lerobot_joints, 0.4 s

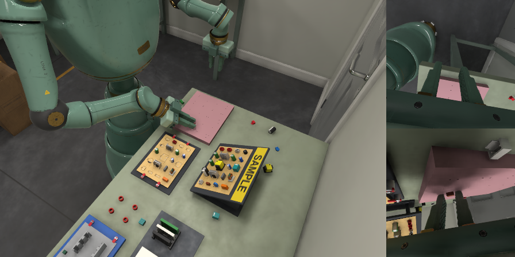R joints 14 26 -76 94 -25 -48 87, 340 -17 832, 70 40 -58, -50 87 0, 17. L joints 0 28 -21 119 73 -131 -11, 301 240 907, 0 0 -100, 100 0 0, 30. Torso joints 471. Base. Camera 650 -555 1585, -30 54 -79, 86 51 1
{"right_j1.pos": 13.8, "right_j2.pos": 25.6, "right_j3.pos": -76.3, "right_j4.pos": 94.2, "right_j5.pos": -24.5, "right_j6.pos": -48.0, "right_j7.pos": 87.0, "right_grip.pos": 15, "left_j1.pos": -0.3, "left_j2.pos": 27.5, "left_j3.pos": -20.8, "left_j4.pos": 118.8, "left_j5.pos": 73.3, "left_j6.pos": -131.3, "left_j7.pos": -11.3, "left_grip.pos": 27, "t1.pos": 471.4, "forward.pos": 0.0, "left.pos": 0.0, "turn_left.pos": 0.0}

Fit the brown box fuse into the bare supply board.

{"right_j1.pos": 13.9, "right_j2.pos": 25.6, "right_j3.pos": -76.2, "right_j4.pos": 94.2, "right_j5.pos": -24.4, "right_j6.pos": -48.0, "right_j7.pos": 86.9, "right_grip.pos": 12, "left_j1.pos": -0.3, "left_j2.pos": 27.5, "left_j3.pos": -20.8, "left_j4.pos": 118.8, "left_j5.pos": 73.3, "left_j6.pos": -131.3, "left_j7.pos": -11.3, "left_grip.pos": 27, "t1.pos": 471.4, "forward.pos": 0.0, "left.pos": 0.1, "turn_left.pos": 0.0}
